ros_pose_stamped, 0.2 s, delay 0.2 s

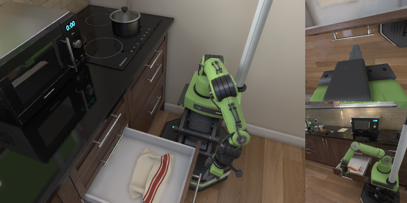R 446 109 141, 12 -25 -96, -99 -3 -12, 0. Camera 1022 69 1142, -66 -26 -70, -36 93 -1
pose: {position: {x: 0.4463, y: 0.1094, z: 0.1409}, orientation: {x: 0.705, y: -0.695, z: 0.132, w: 0.044}}
gripper: {position: 0.0000}

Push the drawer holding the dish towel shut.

pose: {position: {x: 0.4532, y: 0.1193, z: 0.0464}, orientation: {x: 0.704, y: -0.695, z: 0.140, w: 0.044}}
